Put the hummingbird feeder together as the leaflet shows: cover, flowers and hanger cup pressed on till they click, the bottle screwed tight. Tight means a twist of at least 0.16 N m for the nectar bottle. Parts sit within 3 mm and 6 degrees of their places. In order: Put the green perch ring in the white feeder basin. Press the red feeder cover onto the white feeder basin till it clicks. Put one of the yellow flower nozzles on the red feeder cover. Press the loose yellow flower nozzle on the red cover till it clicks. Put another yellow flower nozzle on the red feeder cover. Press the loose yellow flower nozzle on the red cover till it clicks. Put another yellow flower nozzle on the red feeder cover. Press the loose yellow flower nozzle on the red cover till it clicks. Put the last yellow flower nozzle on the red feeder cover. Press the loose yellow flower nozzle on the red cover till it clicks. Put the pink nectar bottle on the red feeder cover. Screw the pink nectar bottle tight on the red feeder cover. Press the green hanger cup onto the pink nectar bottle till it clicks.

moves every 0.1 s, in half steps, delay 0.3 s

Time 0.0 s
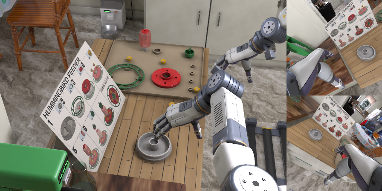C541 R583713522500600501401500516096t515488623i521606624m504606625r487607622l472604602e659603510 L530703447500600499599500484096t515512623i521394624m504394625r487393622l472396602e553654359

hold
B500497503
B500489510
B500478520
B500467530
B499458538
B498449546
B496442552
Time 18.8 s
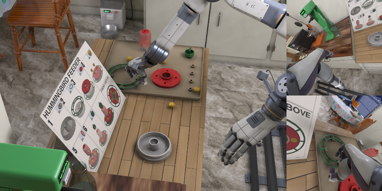C541 R498764579499600501431499572025t517519606i516575608m506543574r490540566l478539560e566651569 L572703432500600499594500535096t515512623i521394624m504394625r487393622l472396602e624653362

R500502500
R500506500
R502512501501500498500
R502512501
R502512501
R500508500
R500506500
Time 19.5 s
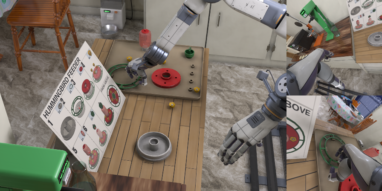C541 R498765580500600501431499573025t517519606i516575608m506543574r490540566l478539560e566652569 L572703432500600499594500535096t515512623i521394624m504394625r487393622l472396602e624653362

hold
R501502498
hold
hold
hold
Rt500509500i501490500
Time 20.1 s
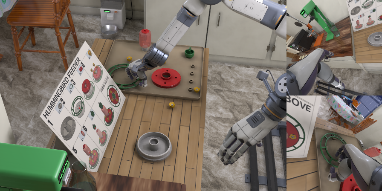C541 R498767580500600501431499573025t517519606i516575608m506543574r490540566l478539560e565653568 L572703432500600499594500535096t515512623i521394624m504394625r487393622l472396602e624653362

Rt501512500i502488500
Rt501510500i502488500
Rt501507500i501494500
Rt500504500i500495500
Rt500504500
Rt499495499i500496499r500500499
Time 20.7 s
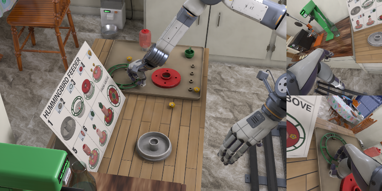C541 R498767580500600501431499573008t518530607i518562608m506543574r490540566l478539560e565653568 L572703432500600499594500535096t515512623i521394624m504394625r487393622l472396602e624653362

Rt500496500i500499500r501500500
Rt500499499i500499499
Rt501505498i501497498m500500498r500500499l501500498
Rt500502500i500501500m500501500r499500500l501500500
Rt500501500i500499500m500500501
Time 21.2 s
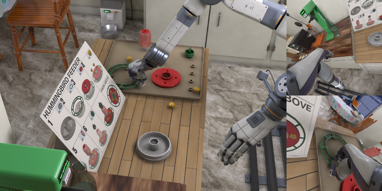C541 R498767580500600501431499573006t517530606i518558608m506543574r490540566l478539560e565653568 L572703432500600499594500535096t515512623i521394624m504394625r487393622l472396602e624653362

Rt500503499i500498499m500500499r500501499l500500499
Rt500500501i500501500m500500501r500501500l500500501
Rt500501501r500500501
Rl500500501
hold
Rt499491500i498510500
R500498500t499486500i498516500
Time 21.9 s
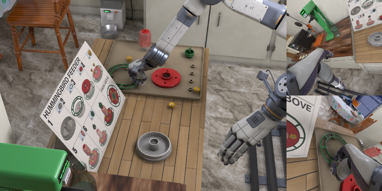C541 R498767580500600501431499573001t518534606i519558607m506544574r490541566l479539560e565653568 L572703432500600499594500535096t515512623i521394624m504394625r487393622l472396602e624653362

R500496500t499487501i498514500
R500496500t499492501
R500496500t500497500
R500492500
R500488500
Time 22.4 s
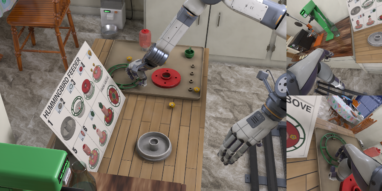C541 R498766580500600501431499572022t517521607i517573607m506544575r490540566l479539560e565653568 L572703432500600499594500535096t515512623i521394624m504394625r487393622l472396602e624653362

R500488500
R500492500
R500496500
hold
hold
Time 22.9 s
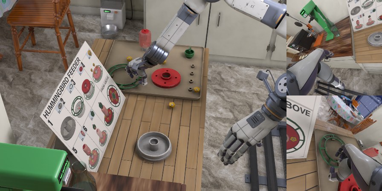C541 R498764580500600501431499573024t517520607i516575607m506544575r490540566l479539560e566651569 L572703432500600499594500535096t515512623i521394624m504394625r487393622l472396602e624653362

hold
R500504500
R498508499498498499500
R496510498
R497510501
R498510499
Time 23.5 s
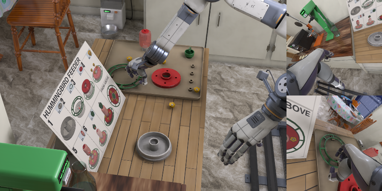C541 R498764580500600501431500572024t517520607i516575607m506544575r490540566l479539560e566651569 L572703432500600499594500535096t515512623i521394624m504394625r487393622l472396602e624653362

R498508499499500502500
hold
R501500503
hold
hold
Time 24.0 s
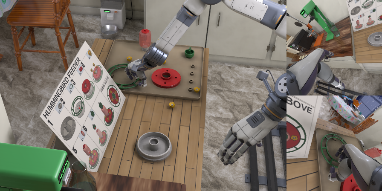C541 R497767579500600500431500572024t517520607i516575607m506544575r490540566l479539560e565653569 L572703432500600499594500535096t515512623i521394624m504394625r487393622l472396602e624653362

hold
Rt500511499i501490500
Rt501513499i502488500
Rt501511500i502488500
Ri501495500
Rt500502500i500495500
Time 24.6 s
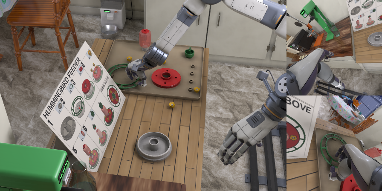C541 R497766580500600500431500572016t517525606i517569608m506544575r490540566l479539560e565653569 L572703432500600499594500535096t515512623i521394624m504394625r487393622l472396602e624653362

Rt500502500i500499500
Rt499496499i500496499m500500499r500500499l500500499
Rt500498500i500499500m499500500
Rt500500499i500499499
Rt501505498i501497498m500500498r500500498l501500499
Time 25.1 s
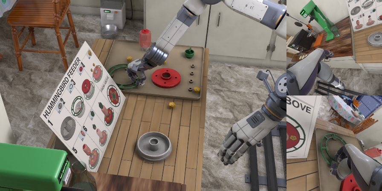C541 R497766580500600500431500572003t518534607i518560608m506544575r490540566l479539560e565653569 L572703432500600499594500535096t515512623i521394624m504394625r487393622l472396602e624653362

Rt500501500i500499500m501500500r500500501l501500500
Rt500502499i500497499m500500499r500500499
Rt500499501i500501501m500500501r500500501l500500501
Rt500503500i500498500m500500499r500500499l500500499
Rt500501501i500502501m500500501r500500501l500500501
hold
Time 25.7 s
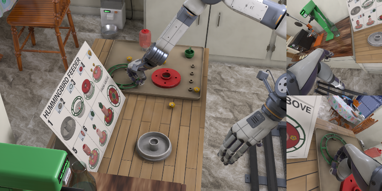C541 R497766580500600500431500572001t518534605i519557607m506543573r490540565l479539559e565653569 L572703432500600499594500535096t515512623i521394624m504394625r487393622l472396602e624653362

Rl500500501
Rt499489500i498511500
Rt499485501i498516500
R500498500t499487501
R500496500t499492501i499507500
R500494500t500497499
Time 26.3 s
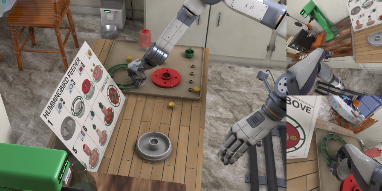C541 R497766580500600500431500572009t517530606i518564608m506543574r490540566l478539560e565653569 L572703432500600499594500535096t515512623i521394624m504394625r487393622l472396602e624653362

R500488500
R500486500
hold
hold
R500500500
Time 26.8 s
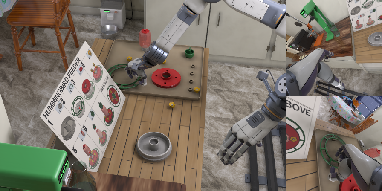C541 R497765580500600500431500572024t517520606i516574607m506543574r490540566l478539560e566652569 L572703432500600499594500535096t515512623i521394624m504394625r487393622l472396602e624653362

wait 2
R500482500
R502460501
R506438501e522454510
R513426502
R518420500
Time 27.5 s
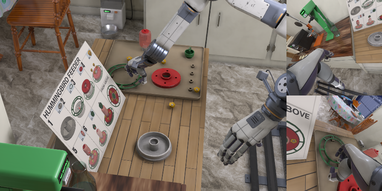C541 R497761580500600500431500572024t517520606i516574607m506543574r490540566l478539560e567651570 L572703432500600499594500535096t515512623i521394624m504394625r487393622l472396602e624653362

R525424499
R527434500
R524448501e531458508
R517462502
R511472501
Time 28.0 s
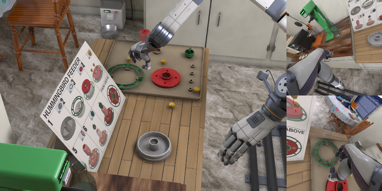C541 R502742580499600500431500572024t517520606i516574607m506543574r490540566l478539560e575637575 L572703432500600499594500535096t515512623i521394624m504394625r487393622l472396602e624653362

R506486501
hold
hold
hold
hold
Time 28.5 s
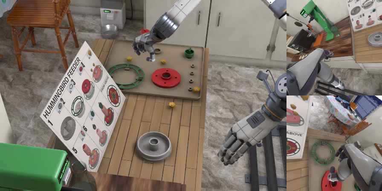C541 R505735580500600500431500572024t517520606i516574607m506543574r490540566l478539560e582630577 L572703432500600499594500535096t515512623i521394624m504394625r487393622l472396602e624653362

R499498502
R499494511502502501500e506502510
R500490522503502504500e515508525
R501486536503502504500e524512538
R502484546503502504500e532518549
R503484553505504504500e539528557
R505486558505504504500e544538561
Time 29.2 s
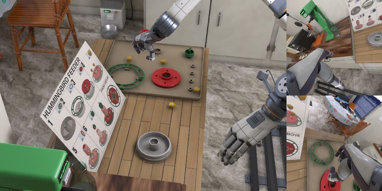C541 R505733582499600501431499573024t517520606i516574607m506543574r490540566l478539560e583630579 L572703432500600499594500535096t515512623i521394624m504394625r487393622l472396602e624653362

R506490561505504504500e548550565
R510498558505504504500e548562565
R512508554503506504500e546574560
R510516545e545588555
R507524532502504501500e536606546
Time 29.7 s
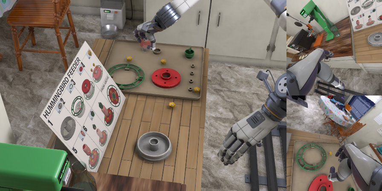C541 R506730595496600504433494574024t517520606i516574607m506543574r490540566l478539560e593639594 L572703432500600499594500535096t515512623i521394624m504394625r487393622l472396602e624653362

R501530516e528610534
R497536501501502498500e513616519
R492538485499500497500e503616504 Le501498498
R486538469497500496500e495616491
R480534455497498496500e484606479
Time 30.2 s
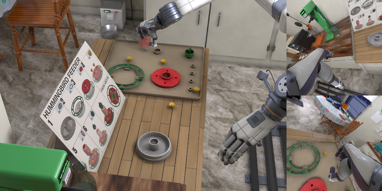C541 R508734606494600506436492577024t517520606i516574607m506543574r490540566l478539560e604663607 L572703433500600499594500535096t515512623i521394624m504394625r487393622l472396602e624653362

R478528445497496496500e477598469
R476522440497496496500e474586463
R475514437497496496500e469570458
R476508440497494496500e469558458
R480504444497494496500e472546462
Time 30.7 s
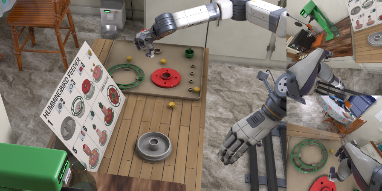C541 R504743598497600503435495576024t517520606i516574607m506543574r490540566l478539560e601691604 L572703433500600499594500535096t515512623i521394624m504394625r487393622l472396602e624653362

R483500452e475532468
R487498463500496500500e481522475
R493498479e490514484
R498500490
hold
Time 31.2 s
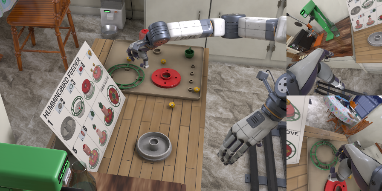C541 R499745583500600501432499573024t517520606i516574607m506543574r490540566l478539560e593706594 L572703432500600499594500535096t515512623i521394624m504394625r487393622l472396602e624653362

R500502500
hold
hold
R500512500498500499500
R500530500
R499550502
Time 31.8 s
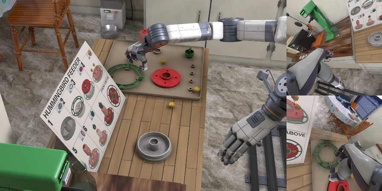C541 R498745579500600501431499572024t517520606i516574607m506543574r490540566l478539560e592708592 L572703432500600499594500535096t515512623i521394624m504394625r487393622l472396602e624653362

R499564502
R499564502
R500554500500500500500
R500540500
R500526500
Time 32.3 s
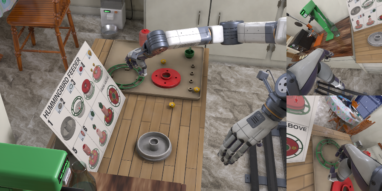C541 R497752580500600500431500572024t517520606i516574607m506543574r490540566l478539560e593711590 L572703432500600499594500535096t515512623i521394624m504394625r487393622l472396602e624653362

R500514500
hold
hold
hold
R501502498
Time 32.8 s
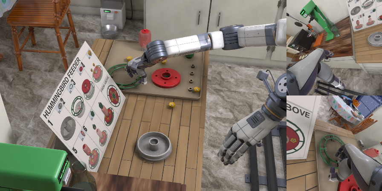C541 R497764580500600500431500572024t517520606i516574607m506543574r490540566l478539560e594714588 L572703432500600499594500535096t515512623i521394624m504394625r487393622l472396602e624653362

R501508498
R502512496
R502512496
R501512498
R501512498
R501512498
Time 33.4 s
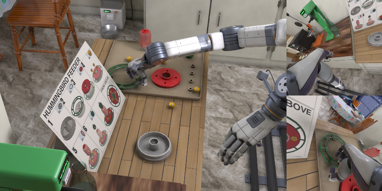C541 R498765579500600500431500572024t517520606i516574607m506543574r490540566l478539560e594715588 L572703432500600499594500535096t515512623i521394624m504394625r487393622l472396602e624653362

R500512500
R500510500
R500506500
hold
hold
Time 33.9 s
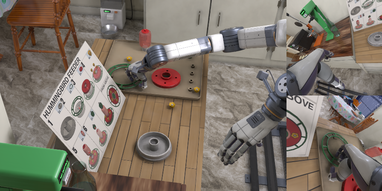C541 R498768579500600500431500572024t517520606i516574607m506543574r490540566l478539560e594716587 L572703432500600499594500535096t515512623i521394624m504394625r487393622l472396602e624653362

Ri500499500
Rt501511500i502488500
hold
Ri501488500
Rt500503501i499500500
Rt499497499i500497498m500500499r500500499l501500499
Rt499501497i501494496m500500497r500500497l501500497
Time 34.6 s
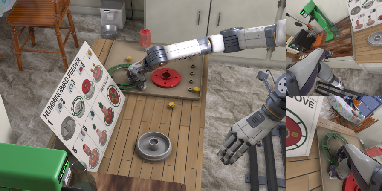C541 R498769579500600500431500572012t517527606i518565608m506543574r490540566l478539560e594717587 L572703432500600499594500535096t515512623i521394624m504394625r487393622l472396602e624653362

Rt500503497i501492496
Rt501502499i501497499m500500497r500500497l501500497
Rt501505498i501493498m500500497r500500497l501500497
Rt500506497m500500497
Rt500507497i501491497m500500497r500500497l500500498
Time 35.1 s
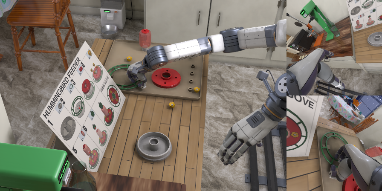C541 R498769579500600500431500572012t517526606i518563607m506543572r490540564l479539557e594717587 L572703432500600499594500535096t515512623i521394624m504394625r487393622l472396602e624653362

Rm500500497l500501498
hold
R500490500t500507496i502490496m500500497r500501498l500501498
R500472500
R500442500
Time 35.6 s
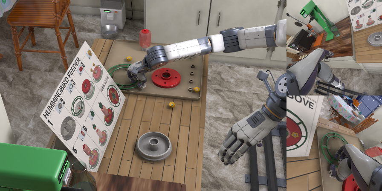C541 R498769579500600500431500572011t517527607i518563608m506544567r490540560l479539554e594717587 L572703432500600499594500535096t515512623i521394624m504394625r487393622l472396602e624653362

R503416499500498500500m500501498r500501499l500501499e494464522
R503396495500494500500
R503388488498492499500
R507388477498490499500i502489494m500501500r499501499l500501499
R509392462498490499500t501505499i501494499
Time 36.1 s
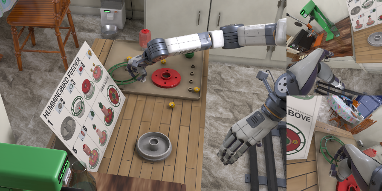C541 R498761579500600500431500572010t518528606i518564609m506544564r490541558l479540552e594712590 L572703432500600499594500535096t515512623i521394624m504394625r487393622l472396602e624653362

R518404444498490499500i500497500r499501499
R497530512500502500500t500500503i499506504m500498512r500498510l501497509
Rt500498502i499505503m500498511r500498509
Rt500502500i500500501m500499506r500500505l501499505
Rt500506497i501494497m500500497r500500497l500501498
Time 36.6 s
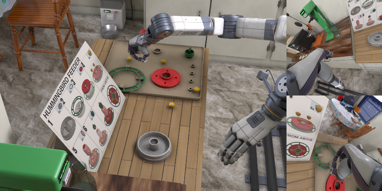C541 R500730571500600499425500566000t518537603i520551604m506545563r490542556l478542551e590704592 L572703432500600499594500535096t515512623i521394624m504394625r487393622l472396602e624653362

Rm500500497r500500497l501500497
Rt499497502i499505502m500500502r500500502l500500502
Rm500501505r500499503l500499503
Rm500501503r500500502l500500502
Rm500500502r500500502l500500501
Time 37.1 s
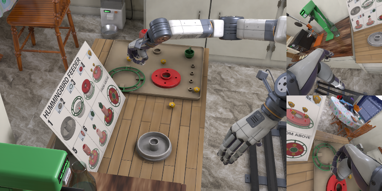C541 R499738576500600499427500568000t518539603i520552605m506543570r490540562l479540557e592706593 L572703433500600499594500535096t515512623i521394624m504394625r487393622l472396602e624653362

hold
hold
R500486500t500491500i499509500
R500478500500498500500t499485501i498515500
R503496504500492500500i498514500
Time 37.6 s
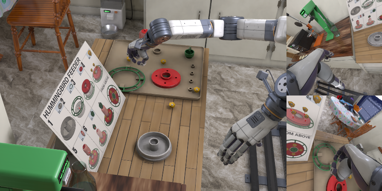C541 R499739576500600500427500568000t517535606i519558608m506543574r490540566l479539559e592706592 L572703433500600499594500535096t515512623i521394624m504394625r487393622l472396602e624653362

R507530508502484501500t500492502
R512564512502476501500t500497500
R512580512502472501500e537498525
R510582511500474500500e532500520
R508574511500476500500
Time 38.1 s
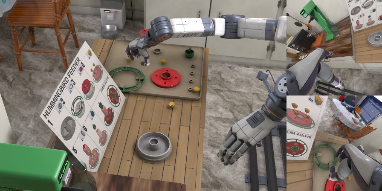C541 R500739576500600500423500563023t516521607i516574608m506543575r490540566l478539559e594705594 L572703432500600499594500535096t515512623i521394624m504394625r487393622l472396602e624653362

R507562508500482500500
R505550504502488501500
R502536501
R500522500500498500500
R500512500
